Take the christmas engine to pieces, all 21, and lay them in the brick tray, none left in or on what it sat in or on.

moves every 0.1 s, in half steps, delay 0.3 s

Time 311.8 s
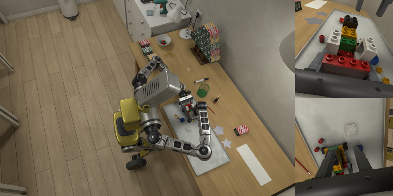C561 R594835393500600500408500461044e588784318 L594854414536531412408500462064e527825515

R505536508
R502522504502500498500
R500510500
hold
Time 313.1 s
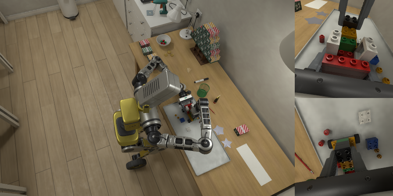C561 R600843401500600501408500461031e592787329 L594854414536531412408500462064e527825515

R496496498516502465500
R496488498512500473500
R498476500
R500472502
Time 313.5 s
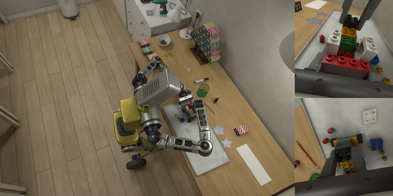C561 R599843401521597510410523463031e590785324 L594854414536531412407501462064e527825515

hold
hold
hold
R481494487498500504500
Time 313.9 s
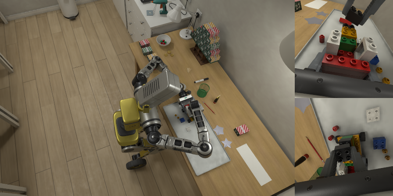C561 R599838401526596512412529463031e589783323 L594854414536531412408500462064e527825515

R458494473495500510500
R436514460493500516500e492500475
R423542451491500523500e492508475
R425562451488500527500e497524480
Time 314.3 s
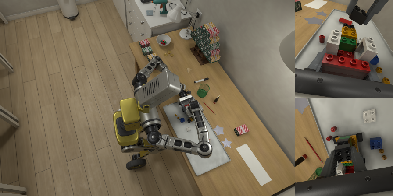C561 R596838399524596511411527463031e589783322 L594854414536531412408500462064e527825515

R436570460488500525500
R454570471491500519500
R471562482495500512500
R487546491498500506500
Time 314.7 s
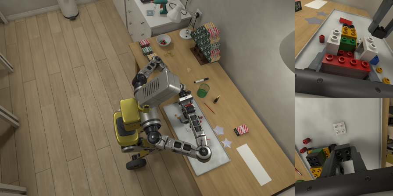C561 R581848389508600504408509461031e588785317 L594854414536531412408500462064e527825515

R494530496
R498516498
hold
hold
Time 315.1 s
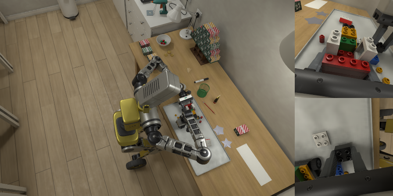C561 R575860386500600500408500461031e589793316 L594854414536531412408500462064e527825515

hold
R500500500500500500515
R500500500500500500513
hold
hold
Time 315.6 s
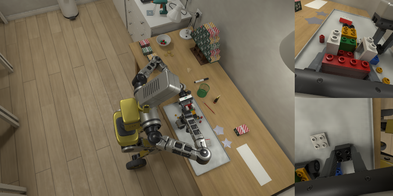C561 R575861386500600500408500461031e589794316 L594854414536531412408500462064e527825515

R500486502
R502460504
R509432511
R519414521
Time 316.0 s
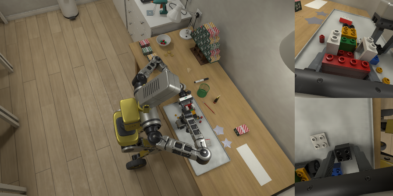C561 R575861386500600500408500461044e589794316 L594854414536531412408500462064e527825515

R534414534
R547428549e505462540
R558452562e511472553
R566482568502502500500
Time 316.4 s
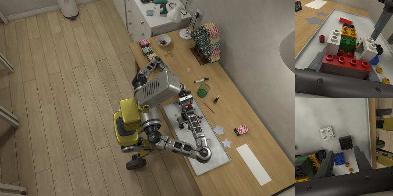C561 R577847388500600500408500461044e588787317 L594854414536531412408500462064e527825515

R560510564
R545532547
R528538528
R515534513
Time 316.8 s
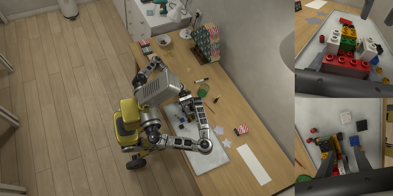C561 R591837402499600501408500462044e591783331 L594854414536531412408500462064e527825515

R506522504
hold
R500502500
hold
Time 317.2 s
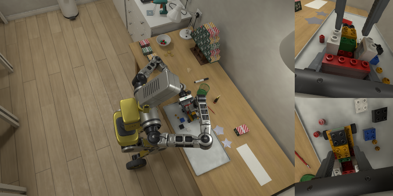C561 R596843408499600501408500462044e593786335 L594854414536531412408500462064e527825515

hold
R502500502
R504498502500500500460
R502498502500500500460
R500500500500500500460
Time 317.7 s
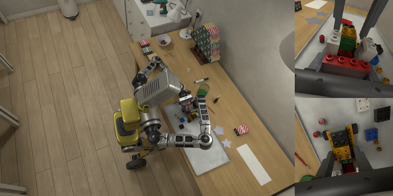C561 R596844408500600501408500462044e593787335 L594854414536531412408500462064e527825515

R500500500500500500490
R500500500500500498490
R500498500505500486490
R500496500512500471500
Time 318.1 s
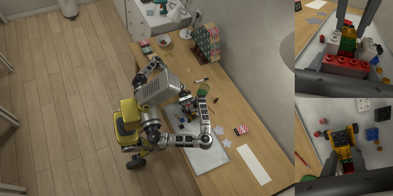C561 R597844408500600501407500462031e593787336 L594854414536531412408500462064e527825515

R500494500514500465500
R498492500514500467500
R498482500509500481500
R498472500502500494500
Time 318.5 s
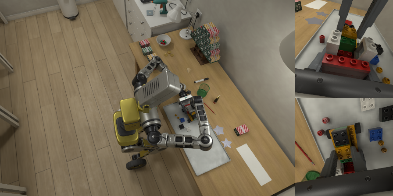C561 R597843408517598508409519463031e592784332 L594854414536531412407501462064e527825515

R500478500
hold
hold
hold
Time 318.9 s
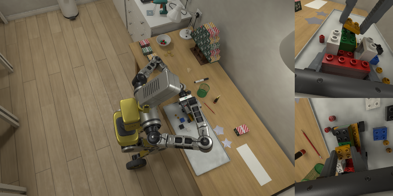C561 R596839408526596512411529464031e591782330 L594854414536531412408500462064e527825515

hold
R486478503500500502500
R467460508498500506500
R435474516493500512500e496472534
R406504522491500517500e501482550
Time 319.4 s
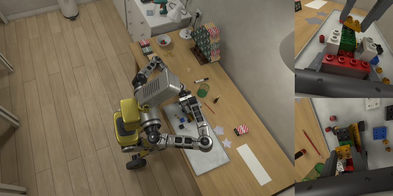C561 R596839408526596512411528464031e591782330 L594854414536531412408500462064e527825515

R396534522491500519500e506502559
R403556520493500520500e508518559
R417572519493500522500
R431578518493500520500
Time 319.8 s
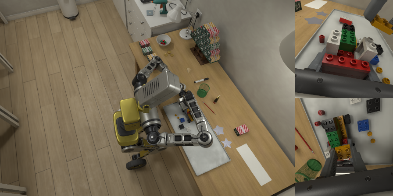C561 R583835411518598508409520463031e590777337 L594854414536531412408500462064e527825515

R451578513493500514500
R468572506498498508500
R482554503
R490534501500500502500
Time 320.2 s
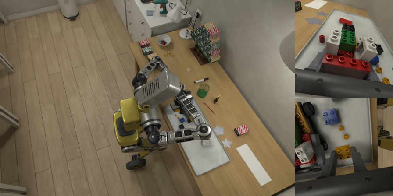C561 R565849416504600502407504462031e592783350 L594854414536531412408500462064e527825515

R496516502
hold
hold
hold
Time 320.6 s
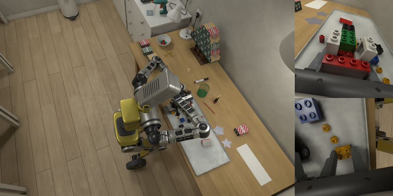C561 R559862417500600500408499462031e593791355 L594854414536531412408500462064e527825515

R500500498500500500515
R500500498500500500513
R500500500
hold
R500494500
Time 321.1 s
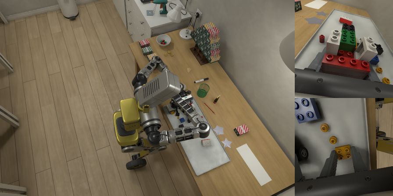C561 R559862416500600500408500462046e593791355 L594854414536531412408500462064e527825515

R500472502
R504444502
R516420499502500500500
R530408494504500500500
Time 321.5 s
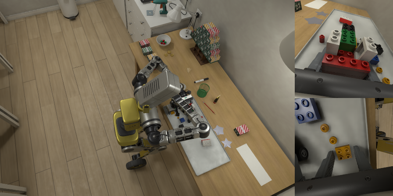C561 R559861417500600500408500462044e593790355 L594854414536531412408500462064e527825515

R551414489504500502500
R571428484504500502500
R587452481506500502500
R598474478e499504450
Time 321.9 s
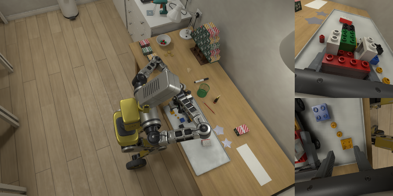C561 R564843416500600502408500462044e592782347 L594854414536531412408500462064e527825515

R600504478504500502500e501514456
R591530480
R567550484502500500500
R537554492
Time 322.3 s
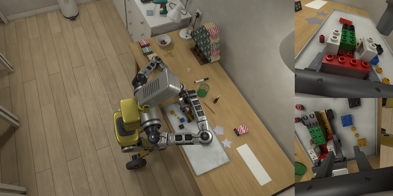C561 R581834412498600505408500462044e592782338 L594854414536531412408500462064e527825515

R516546497
R506532500
R500516500
hold
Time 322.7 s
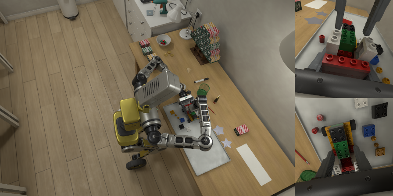C561 R596843409497600507408500461044e593788333 L594854414536531412408500462064e527825515

hold
R500500500
R500500500500500500460
R500500500500500500460
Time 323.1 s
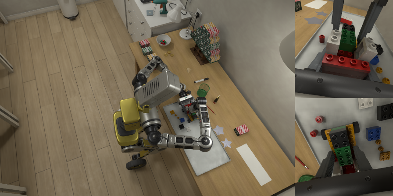C561 R596847409497600507408500461044e593790333 L594854414536531412408500462064e527825515

R500500500500500500461
hold
R500500500502500498500
R498498500507500484500
R498496500512500471500
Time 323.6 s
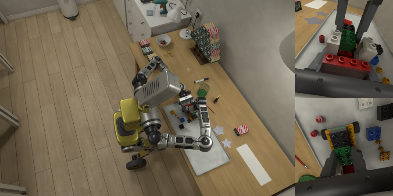C561 R596847409497600507408500461031e593790333 L594854414536531412408500462064e527825515

R498496500514500465500
R496492498514500467500
R498472498509500481500
R500452498
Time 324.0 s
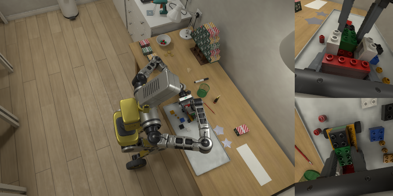C561 R596847409512598513409516462031e593789330 L594854414536531412407501462064e527825515

R502464500
hold
hold
hold
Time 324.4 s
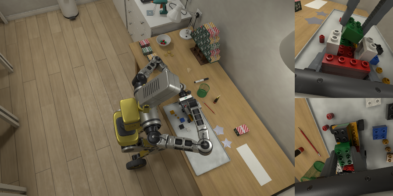C561 R596840408524595519412529464031e591786327 L594854414536531412408500462064e527825515

R498492476498500502500
R495484448496500506500
R493494421495500514500
R490514403491500519500e471516418
R488530397491500521500e463520414
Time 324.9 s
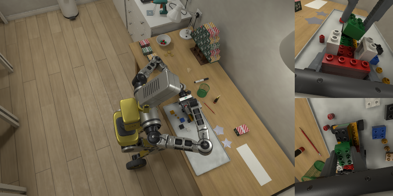C561 R596839407523596518411528463031e590785325 L594854414536531412408500462064e527825515

R488536399491500521500
R490548403491500521500
R491556413491500517500
R492562437493500512500
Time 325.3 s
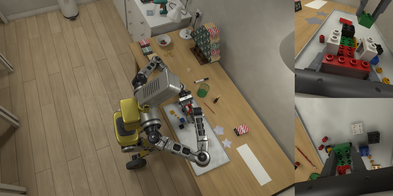C561 R593842384509599512408513462031e582789304 L594854414536531412408500462064e527825515

R494558466496500506500
R497546486
R498532496
R500516500
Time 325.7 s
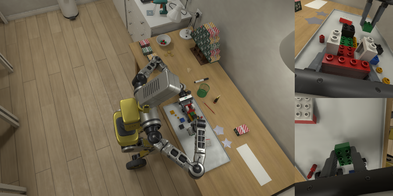C561 R591854368498600507408501462031e576797294 L594854414536531412408500462064e527825515

hold
R500500502
hold
R500500500500498500515
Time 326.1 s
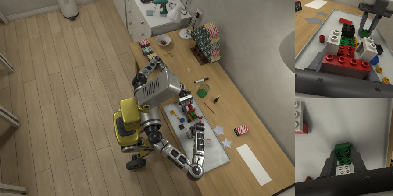C561 R591860367497600506408500462031e576798294 L594854414536531412408500462064e527825515

R500500500500498500513
hold
hold
R500494500
R500472506
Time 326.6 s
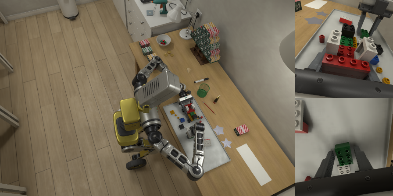C561 R591860367497600507408500461044e576798294 L594854414536531412408500462064e527825515

R503448516
R507436543498502500500e529460544
R514432569496502498500
R517440587494500498500
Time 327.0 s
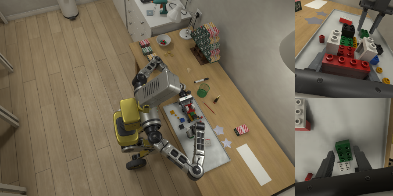C561 R591856368497600507408500461044e576797294 L594854414536531412408500462064e527825515

R518454595494500498500
R520470601496500498500
R520488599496500498500
R515518577
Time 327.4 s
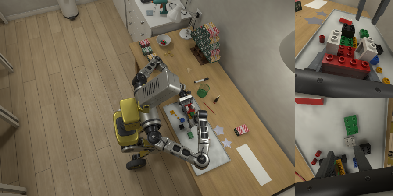C561 R594842384499600503408500461044e584789308 L594854414536531412408500462064e527825515

R509542549
R505544522
R502532506
R500518500
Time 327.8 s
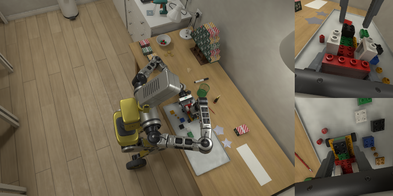C561 R598844403500600500408500461044e592787331 L594854414536531412408500462064e527825515

hold
hold
hold
R500500500500500500460
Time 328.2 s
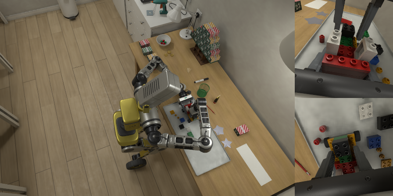C561 R598848404500600501408500461044e593789332 L594854414536531412408500462064e527825515

R500500500500500500460
R500500500500500500469
hold
hold
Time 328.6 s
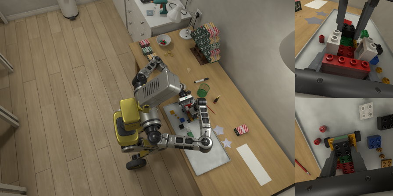C561 R598848404500600501408501462031e593790332 L594854414536531412407500462064e527825515

R500498498510500505500
R500494496523500509500
R502492496533500514500
R502492496535500514500e484524435
R502484496525500510500
R500474498512500505500
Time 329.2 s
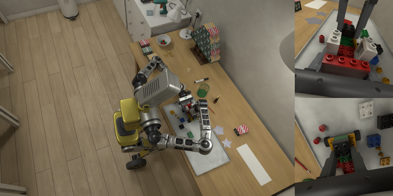C561 R598848404497600509408500462031e592791327 L594854413536531412407501462064e527825515

R498474500
hold
hold
hold
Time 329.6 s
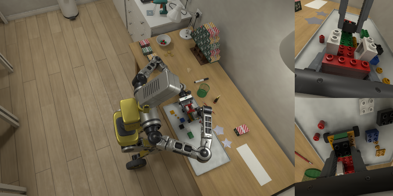C561 R598843403489595528408500461031e590794318 L594854414536531412408500462064e527825515

hold
R496492472496500498500
R492486439492500496500
R486490411488500495500
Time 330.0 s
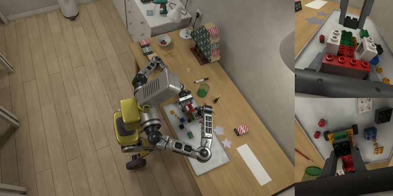C561 R598842403489596527408500462031e590794318 L594854414536531412408500462064e527825515

R481502395482500495500
R481514387478500493500
R483526385476500493500e452502433
R485542393478498493500e452506441
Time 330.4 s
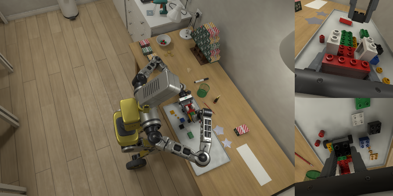C561 R597841392492597523408501462031e586793309 L594854414536531412408500462064e527825515

R488558407480498493500e455522445
R492566435486500495500e470528466
R494566464492500498500e485524485
R499550486496500498500e496518496
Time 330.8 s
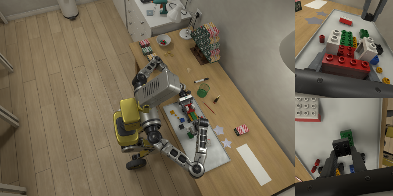C561 R593846368497600507408501461031e575793294 L594854414536531412408500462064e527825515

R500534498e502510502
R500516502
hold
hold
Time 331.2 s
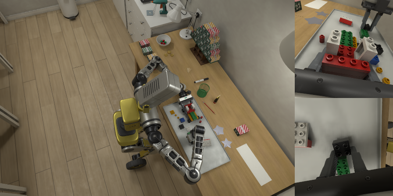C561 R592860358500600500408500461031e571799289 L594854414536531412408500462064e527825515

R500502500500500500514
R500502500500500500513
hold
hold
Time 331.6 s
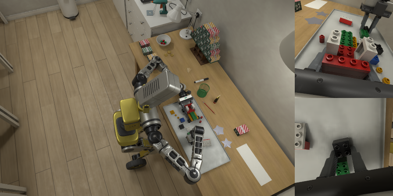C561 R591861358500600500408501461031e571799289 L594854414536531412408500462064e527825515

R500494500
R500472502
R501446508502500500500
R502432534504500502500
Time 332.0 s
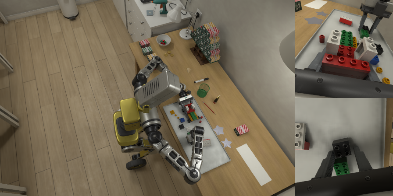C561 R591861358500600500408500461044e571799289 L594854414536531412408500462064e527825515

R504432562506500504500
R509448585508500504500
R514468599510502505500e554474573
R513486607510502505500
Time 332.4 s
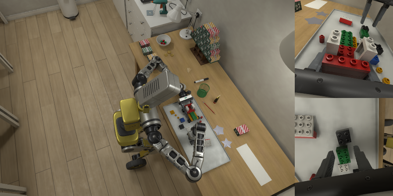C561 R592850363499600502408500461044e573796291 L594854414536531412408500462064e527825515

R511498609508500502500
R511510607508500502500
R514516601508500502500
R511520583
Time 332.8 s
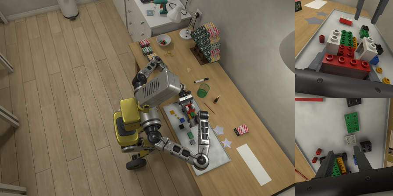C561 R594843385496600509408500462044e584791307 L594854414536531412408500462064e527825515

R506524563504500500500
R504526534
R501524510
R500514500
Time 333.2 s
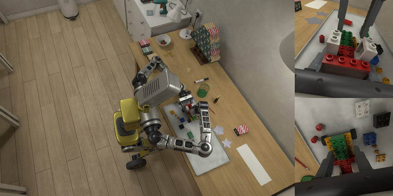C561 R597847405494599512408499462044e592792325 L594854414536531412408500462064e527825515

hold
hold
hold
R500500498500500500460
